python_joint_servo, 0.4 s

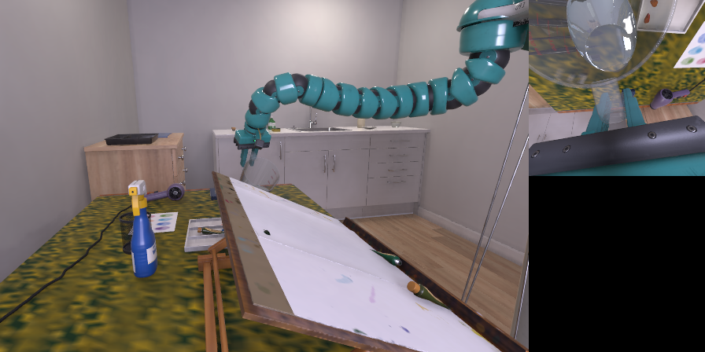R joints 49 27 -26 5 -35 -32 71, 778 -437 202, 12 -46 -88, 96 26 0, 22. Torso joints 665. Camera 935 609 388, -20 -96 -22, -98 20 -1
arm.servo_j([0.849, 0.475, -0.457, 0.090, -0.611, -0.565, 1.232])
arm.gripper.move(0.022)
torso.move(0.665)

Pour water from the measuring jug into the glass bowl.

arm.servo_j([0.937, 0.467, -0.553, 0.074, -0.769, -0.554, 1.337])
arm.gripper.move(0.002)
torso.move(0.666)
